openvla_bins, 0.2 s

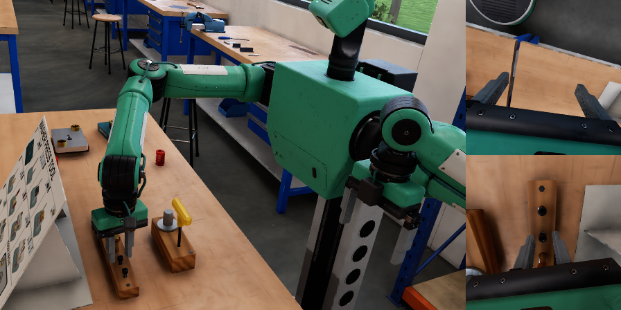R -255 223 988, -12 89 43, -81 17 -56, 29. L 236 138 750, -11 89 43, 51 43 -75, 110. Base. Camera 1592, 11 -89 -43

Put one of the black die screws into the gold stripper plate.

127 130 129 128 128 128 67 128 128 128 128 128 128 255 128 128 128
